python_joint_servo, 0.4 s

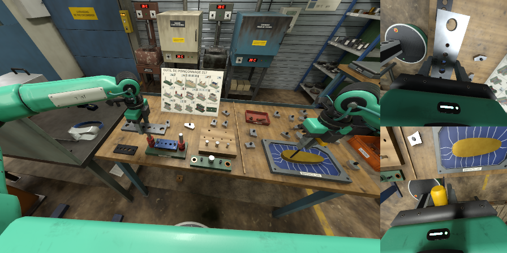R joints 85 82 -76 123 -86 97 -138, 439 -411 215, 0 1 -100, 0 -100 -1, 19. L joints 99 52 -98 113 -85 87 -34, 531 238 189, -1 0 -100, 100 -9 -1, 56. Torso joints 678. Base. Head 3 46. Camera 137 4 610, 69 4 -72, 5 -100 0
right.servo_j([1.482, 1.424, -1.334, 2.154, -1.497, 1.696, -2.412])
right.gripper.move(0.019)
left.servo_j([1.735, 0.901, -1.717, 1.976, -1.480, 1.517, -0.601])
left.gripper.move(0.056)
torso.move(0.678)
base.move(0.000, 0.000, 0.000)
head.move(0.051, 0.798)

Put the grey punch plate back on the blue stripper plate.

right.servo_j([1.481, 1.426, -1.334, 2.157, -1.497, 1.694, -2.410])
right.gripper.move(0.011)
left.servo_j([1.715, 0.721, -1.715, 1.938, -1.484, 1.483, -0.461])
left.gripper.move(0.046)
torso.move(0.679)
head.move(0.053, 0.798)
